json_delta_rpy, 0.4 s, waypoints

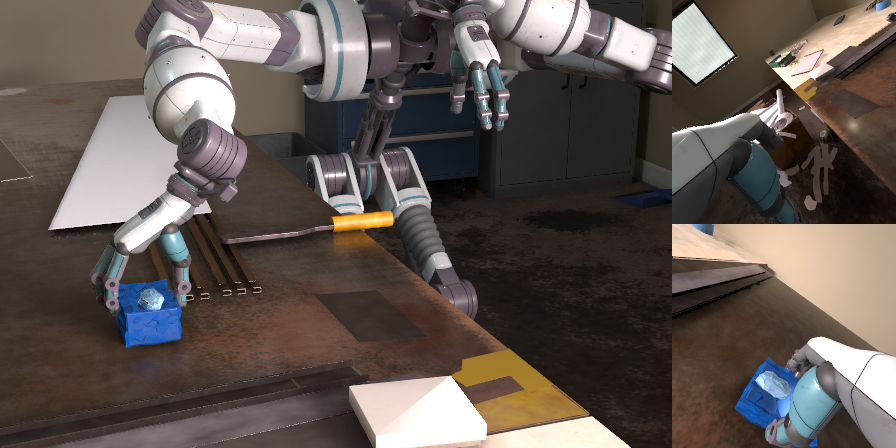R 813 -743 829, 0 0 -100, 0 -100 0, 82, tips 22 11 154, 29 113 155, 5 113 155. L 596 -81 1033, 0 0 -100, -100 0 0, 119, tips 21 14 152, 30 -130 154, 6 -130 154. Camera 2445 -1016 1469, -90 32 -30, 34 94 0

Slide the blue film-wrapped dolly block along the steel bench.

{"right": {"position": {"x": 18.8, "y": 34.5, "z": 2.0}, "rotation": {"roll": -0.1, "pitch": -0.1, "yaw": 0.0}, "grip": 0.56, "thumb": {"thumb_x": 6.0, "thumb_y": 37.8, "thumb_z": -6.2}, "index": {"index_x": 0.3, "index_y": -26.1, "index_z": -0.7}, "middle": {"middle_x": 0.7, "middle_y": -15.7, "middle_z": -1.2}}, "left": {"position": {"x": -0.1, "y": 1.6, "z": 0.2}, "rotation": {"roll": -0.1, "pitch": 0.0, "yaw": 0.0}}}
